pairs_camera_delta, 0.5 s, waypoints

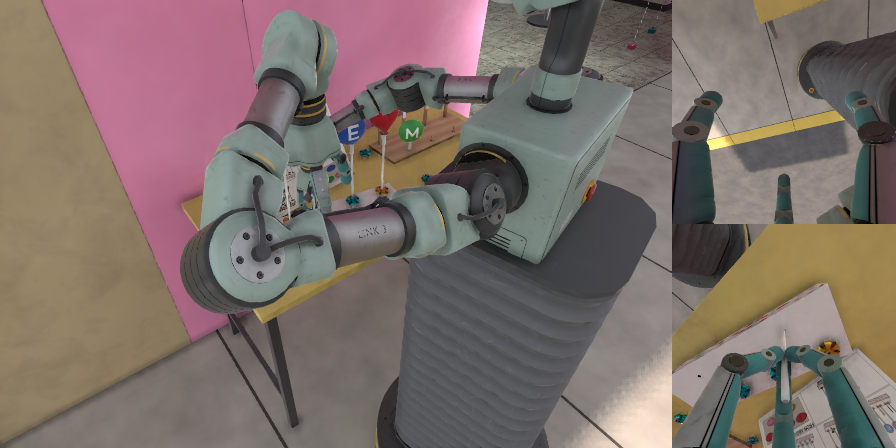R -63 -42 1320, 2 74 67, -82 -37 44, 3, tips 0 -10 146, 8 5 147, -9 5 146. L -37 -36 712, 4 75 66, 65 -52 55, 142, tips 0 82 147, 71 -41 147, -71 -41 147. Base. Camera 988, -4 -75 -66

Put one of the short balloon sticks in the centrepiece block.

R: position x=+0 y=-2 z=+4 grip=-3 thumb thumb_x=+0 thumb_y=+3 thumb_z=-2 index index_x=-4 index_y=-3 index_z=-3 middle middle_x=+4 middle_y=-2 middle_z=-1 | L: position x=+0 y=+0 z=+0 rotation rx=-0.1 ry=+0.0 rz=+0.1 | base forward=+0 left=+0 turn_left=+0.0
